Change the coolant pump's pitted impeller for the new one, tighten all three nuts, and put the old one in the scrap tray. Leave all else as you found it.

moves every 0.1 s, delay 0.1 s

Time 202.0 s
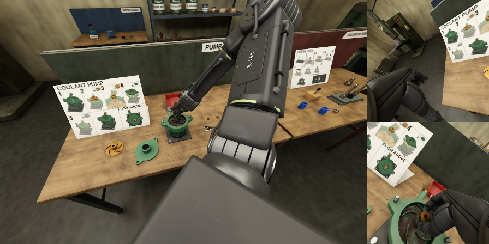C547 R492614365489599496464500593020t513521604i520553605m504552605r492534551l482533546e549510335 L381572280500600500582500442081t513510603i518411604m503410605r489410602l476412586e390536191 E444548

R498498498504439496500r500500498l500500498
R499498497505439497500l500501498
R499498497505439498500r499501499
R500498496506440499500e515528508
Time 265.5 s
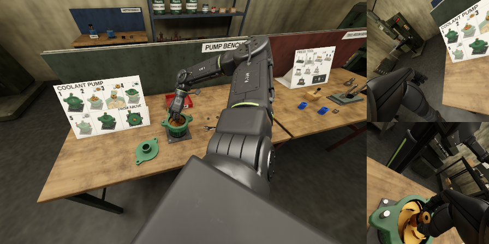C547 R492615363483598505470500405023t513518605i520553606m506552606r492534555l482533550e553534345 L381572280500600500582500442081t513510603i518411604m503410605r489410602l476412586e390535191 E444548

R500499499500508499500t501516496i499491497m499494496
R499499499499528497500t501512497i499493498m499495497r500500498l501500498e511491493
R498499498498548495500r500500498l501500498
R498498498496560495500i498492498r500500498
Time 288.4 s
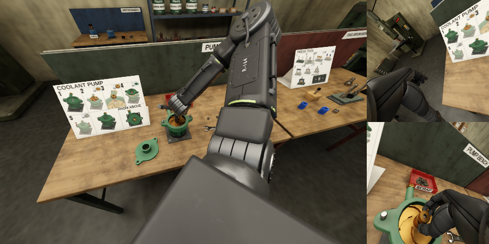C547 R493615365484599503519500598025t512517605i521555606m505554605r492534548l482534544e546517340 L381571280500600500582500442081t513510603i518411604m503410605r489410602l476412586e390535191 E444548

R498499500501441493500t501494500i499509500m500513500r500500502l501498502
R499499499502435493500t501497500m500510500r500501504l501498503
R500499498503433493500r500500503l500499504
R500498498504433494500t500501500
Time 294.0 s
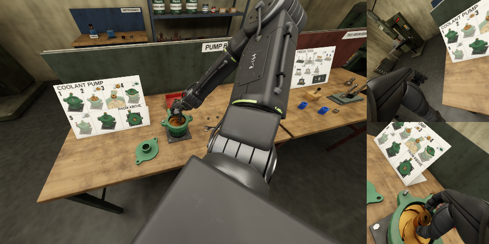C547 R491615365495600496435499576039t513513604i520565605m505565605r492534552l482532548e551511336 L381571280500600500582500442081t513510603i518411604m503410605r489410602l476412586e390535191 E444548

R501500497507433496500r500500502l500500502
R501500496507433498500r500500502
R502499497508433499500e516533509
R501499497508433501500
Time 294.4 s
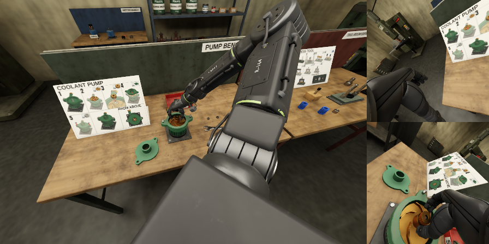C547 R491615364499600503400500498039t513513605i520565605m505565605r492534555l482532550e559519337 L381571280500600500582500442081t513510603i518411604m503410605r489410602l476412586e390535191 E444548

R502499498507433502500
R502499498507433503500
R503500498506433504500
R505500500505435505500e484534516
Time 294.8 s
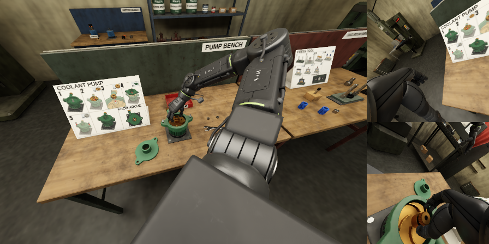C547 R491615363493599509424500435039t513513605i520565605m505565605r492534555l482532550e560529340 L381571280500600500582500442081t513510603i518411604m503410605r489410602l476412586e390535191 E444548

R505500500503446505500e474515515
R503499499501467504500
R500498498t500505500i500495500m501495500
R500498498500497501500
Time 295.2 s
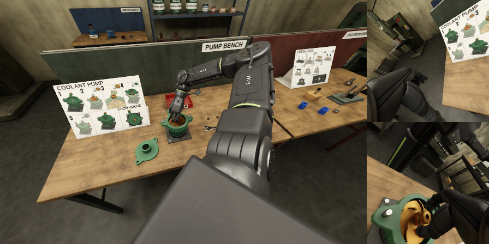C547 R492616363483598505471500404039t513514605i520565605m505565605r492534555l482532550e555537344 L381572280500600500582500442081t513510603i518411604m503410605r489410602l476412586e391535191 E444548

R501498499500501500500t500505500i500495500m500495500
R501499498500502500500t500504500i500495500m500495500
R501499498500502500500t500504500i500495500m500495500
Rt500504500i500495500m500495500
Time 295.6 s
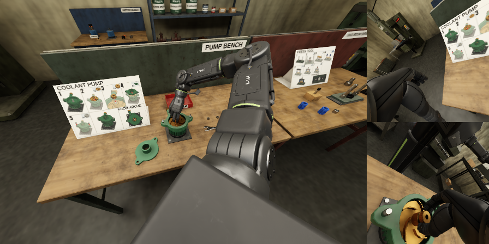C547 R492615364483598505471500404027t513519605i520558605m505558605r492534555l482532550e554537345 L381571280500600500582500442081t513510603i518411604m503410605r489410602l476412586e390535191 E444548

Rt500499500i500495500m500495500
Rt500499500i500495500m500495500
Rt500502500i500499500m500499500
Rt500510498i500498499m500498499r500500499
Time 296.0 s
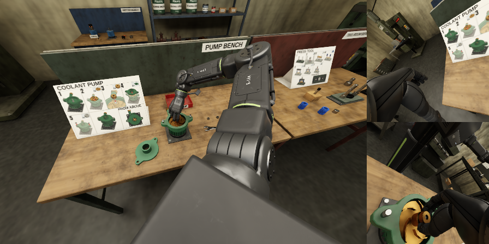C547 R492615363483598505470500405023t513518605i520554606m505553606r492534555l482532550e555538345 L381572280500600500582500442081t513510603i518411604m503410605r489410602l476412586e390535191 E444548

R500499499500503499500t501516496i499496498m500496497r500500498l501501498
R500499499499520498500t501518495i499493498m499494497
R499498498498541496500t502516496i499493498r500500497e518490490
R498498498497558495500i499491497m499492497l500500498
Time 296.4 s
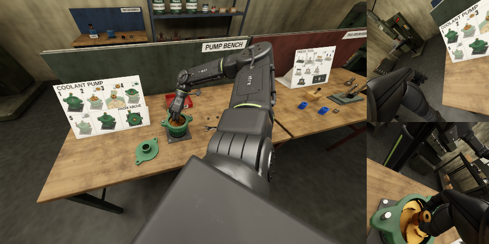C548 R492615363485599506459500409020t512522604i520554605m505554605r492534554l482533548e556538344 L381572280500600500582500442081t513510603i518411604m503410605r489410602l476412586e391535191 E444548

R498497498495566495500r500500498
R499498499494568496500t502516496i498492498m500494498r500500498l500500498
R499498500493569497500
R500498501492569499500r500500498l500501498
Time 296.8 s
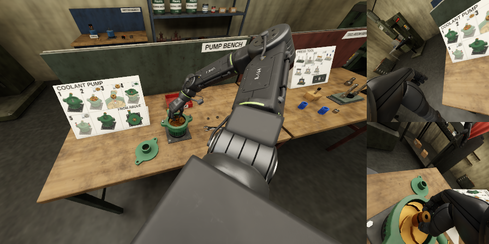C547 R491615364498600506404500471019t512521605i520553605m505552605r492534551l482533546e560524338 L381572280500600500582500442081t513510603i518411604m503410605r489410602l476412586e390535191 E444548

R501498501492569500500
R502498501493568502500t503517495r500501498l500501498
R502498501493568503500
R502499500494568504500
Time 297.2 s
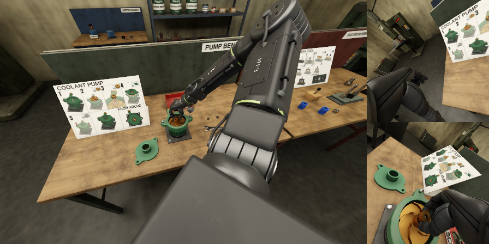C547 R492615365498600498413500549019t512521605i520553606m505552605r492534549l482535544e555514335 L381572280500600500582500442081t513510603i518411604m503410605r489410602l476412586e390535191 E444548

R503499499495566505500e475489503
R503499499497549503500m500496498r500501499l500501499
R502499499499527502500t502513497i499494498m500496499
Rt501505499i500497499m500499499l501500500
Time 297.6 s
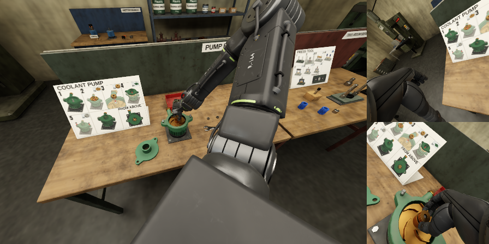C547 R492615365492600496455500589019t512521604i520553606m505552605r492535548l482535543e550511336 L381572280500600500582500442081t513510603i518411604m503410605r489410602l476412586e390535191 E444548

R500499499t500499500i500500499m500501500r500499501l500499501
R500499499500499500500t500499500i500501500m500501500
R499499499500496499500t500498500i499502500m500502500
R499499499501482499500t500498500i499502500m500503500
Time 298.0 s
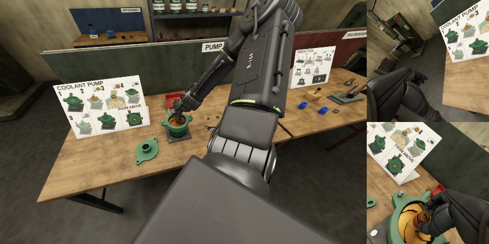C547 R492615365491600496458500591023t512519605i520555605m505553605r492534548l482534544e549511336 L381571280500600500582500442081t513510603i518411604m503410605r489410602l476412586e390535191 E444548

R498499498501465498500t500495500i500506500m500506500
R499499498502453497500t500492500i500509500m500510501r500500502l501499502
R500499498503447497500t500495500r500501504l501498503
R500499498504446498500t500499500r500500504l501499505
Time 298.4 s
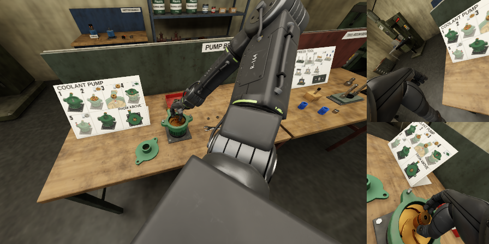C547 R492615365496600495427500568036t512513605i520562606m505561605r492534550l482534545e552511335 L381571280500600500582500442081t513510603i518411604m503410605r489410602l476412586e390535191 E444548

R500499497504445498500m501502500
R501499497504445499500r499500502
R501499497503448499500l500500501e510527509
R501499498502462500500r500500502l500500501
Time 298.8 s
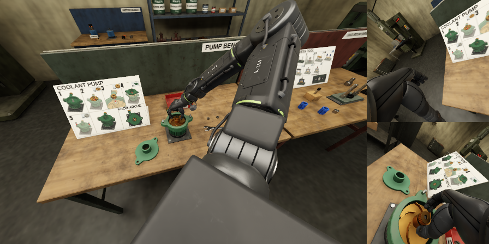C547 R491615364500600499401500510039t512513605i520565605m505565605r492534553l482533549e557517336 L381571280500600500582500442081t513510603i518411604m503410605r489410602l476412586e390535191 E444548

hold
hold
hold
hold
